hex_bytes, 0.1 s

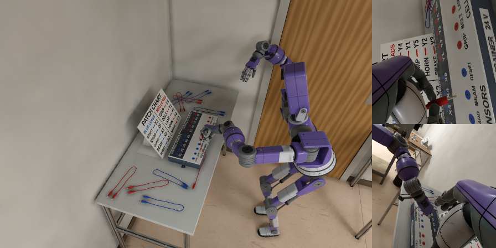R 412 1047 1491, -17 96 -21, -60 -27 -76, 96, tips 15 -12 123, 21 106 124, 4 106 125, -13 107 122. L 96 1337 1223, -69 66 -29, 39 0 -92, 1, tips 18 -34 106, 19 -56 108, 6 -45 64, -10 -43 57. Base. Camera 1466, 0 70 71, 100 1 0

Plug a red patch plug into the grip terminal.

8008008008008008000008008008008008008008008008008008008008306BC79588C70B856FFF8077F37FA7FF8167FB800800800800800800800800800
